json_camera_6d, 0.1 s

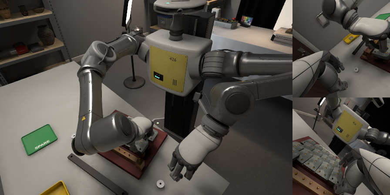R -22 155 602, 7 72 69, 52 -61 59, 61, tips 12 12 134, 26 89 135, 6 90 135, -11 44 72. L 109 199 477, 3 77 64, 79 -42 45, 35, tips 14 -25 134, 25 -76 135, 7 -77 135, -11 -43 71. Base. Camera 589, -4 -77 -64
{"right": {"position": [-0.022, 0.155, 0.602], "rotation": [-0.852, -0.317, 0.417, 0.519, -0.614, 0.594], "gripper": 0.061, "thumb": [0.012, 0.012, 0.134], "index": [0.026, 0.089, 0.135], "middle": [0.006, 0.090, 0.135], "ring": [-0.011, 0.044, 0.072]}, "left": {"position": [0.109, 0.199, 0.477], "rotation": [-0.614, -0.492, 0.617, 0.789, -0.415, 0.453], "gripper": 0.035, "thumb": [0.014, -0.025, 0.134], "index": [0.025, -0.076, 0.135], "middle": [0.007, -0.077, 0.135], "ring": [-0.011, -0.043, 0.071]}, "base": [0.000, 0.000, 0.000]}

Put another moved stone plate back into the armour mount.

{"right": {"position": [-0.022, 0.157, 0.605], "rotation": [-0.852, -0.317, 0.417, 0.519, -0.614, 0.594], "gripper": 0.062, "thumb": [0.012, 0.012, 0.134], "index": [0.025, 0.090, 0.135], "middle": [0.006, 0.089, 0.135], "ring": [-0.011, 0.044, 0.072]}, "left": {"position": [0.109, 0.199, 0.477], "rotation": [-0.614, -0.492, 0.617, 0.789, -0.415, 0.454], "gripper": 0.036, "thumb": [0.015, -0.025, 0.134], "index": [0.025, -0.076, 0.135], "middle": [0.007, -0.077, 0.135], "ring": [-0.011, -0.043, 0.071]}, "base": [0.000, 0.000, 0.000]}
